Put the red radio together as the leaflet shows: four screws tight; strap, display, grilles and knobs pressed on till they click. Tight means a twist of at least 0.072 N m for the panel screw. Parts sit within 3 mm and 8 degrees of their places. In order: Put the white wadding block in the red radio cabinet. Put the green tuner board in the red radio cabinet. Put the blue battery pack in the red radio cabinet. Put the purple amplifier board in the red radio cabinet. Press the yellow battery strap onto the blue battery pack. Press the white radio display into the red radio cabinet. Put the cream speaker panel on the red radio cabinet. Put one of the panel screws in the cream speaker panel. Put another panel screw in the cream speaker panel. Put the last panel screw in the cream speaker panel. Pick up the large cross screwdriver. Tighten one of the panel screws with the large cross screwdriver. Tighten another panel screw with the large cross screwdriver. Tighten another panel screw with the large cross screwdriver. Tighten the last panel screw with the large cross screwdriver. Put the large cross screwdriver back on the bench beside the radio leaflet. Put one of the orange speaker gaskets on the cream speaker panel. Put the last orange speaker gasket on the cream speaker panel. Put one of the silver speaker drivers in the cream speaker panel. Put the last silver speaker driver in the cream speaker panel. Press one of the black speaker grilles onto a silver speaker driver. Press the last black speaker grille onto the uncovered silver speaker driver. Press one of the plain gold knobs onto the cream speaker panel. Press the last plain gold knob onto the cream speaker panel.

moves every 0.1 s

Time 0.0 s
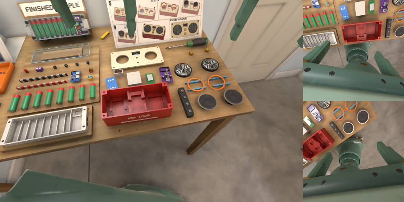C558 R556545311500600500598499482110e612502268 L477541317501600500598499482110e408497300

R500499499 L500500499500500500462
L501505502500504500500
L502512506500509500500
R500500500 L503519509500513500500
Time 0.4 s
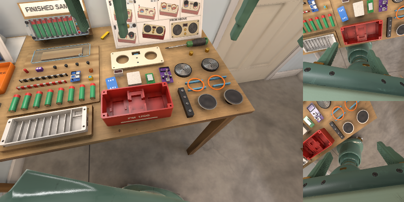C558 R556545311500600500598499482110e612502268 L478544319501600500596499473072e408499302

L503524511500516500500
L504526511500518500500
L504526511500518500500
L504525512501517500500
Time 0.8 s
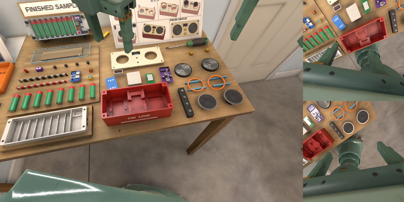C558 R556545311500600500598500482110e612502268 L479556325500600499586499449072e410508308

L504525512501517499500
L504525511500518499500
L504526511500518500500
L504526512501517500500
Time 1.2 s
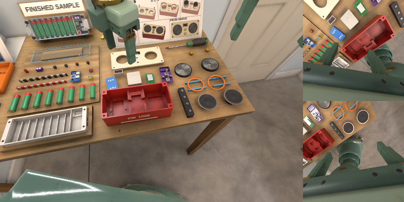C558 R556545311500600500598499482110e612502268 L481568330500600499569499428072e412519312

L504525512501517500500
L504525512501518500500
L504526512501518500500e506529506
L504526511500517500500
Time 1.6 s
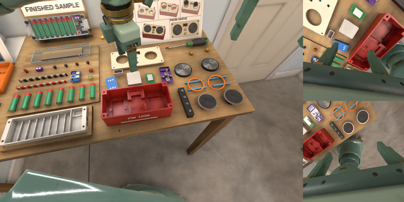C558 R556545311500600499598499482110e612502268 L483579336500600500547500412072e414530315

L504525512500517499500
L504527512501517499500
L504531511501517500500
L504532508501513500500
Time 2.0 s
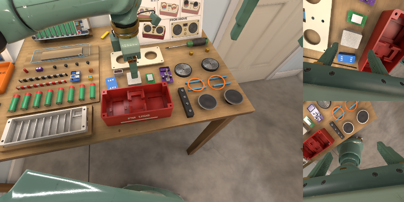C558 R556544311500600500598500482110e612502268 L485592341500600500523500403072e417542316

L502530504501507500500
L501521501501503500500
hold
hold
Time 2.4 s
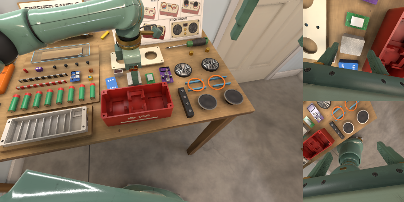C558 R556544311500600500598500482110e612502268 L485600342500600500518500402072e418549316

hold
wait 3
L499499499
hold
hold
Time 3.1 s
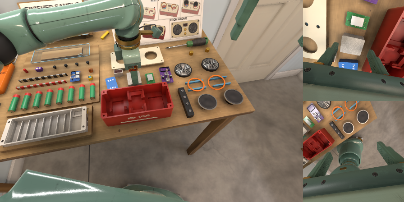C558 R556545311500600499598500482110e612502268 L485599342500600500519500402072e418548316

L500501500
L499507501
L497515502499499499500
L498517502
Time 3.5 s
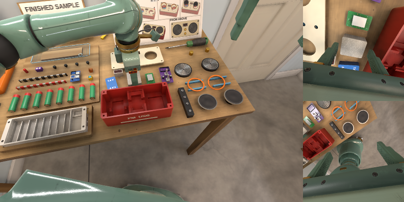C558 R556545311500600499598500482110e612502268 L484604342501600499520499402072e417551315

L499516500
L500509499
hold
hold
L500500500500500500460
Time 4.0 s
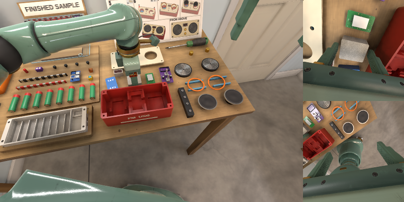C558 R556544311500600500598500482110e612502268 L484607342501600500520499402072e417554314

L500500500500500500460
L500499499500500500460
L500499499501500500490
L500499500501500500490
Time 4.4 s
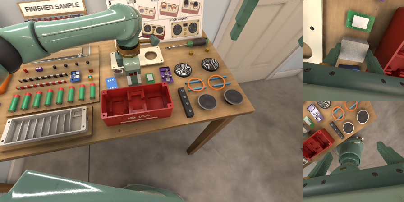C558 R556545311500600499598500482110e612502268 L484607342501600500520500402059e417554314

L500496500500500500490
L500489500
L500474499
L501461498
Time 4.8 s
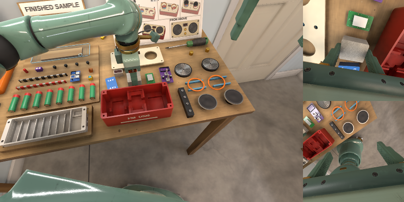C558 R556545311500600499598499482110e612502268 L484602342501600500520500402059e417550315

L507460490
L515466480500501501500
L524481470e516487505
L530494462499502500500
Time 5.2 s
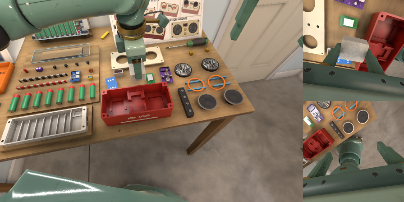C558 R556545311500600499598499482110e612502268 L491588335500600501519501402059e421541317

L532499458499502500500
L531500460
L525504468500501500500
L517507478500501499500
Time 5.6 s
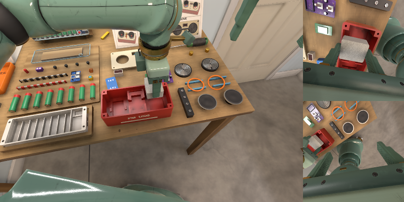C558 R556545311500600499598499482110e612502268 L504589319500600501517501401059e432539320

L508505489
hold
hold
hold
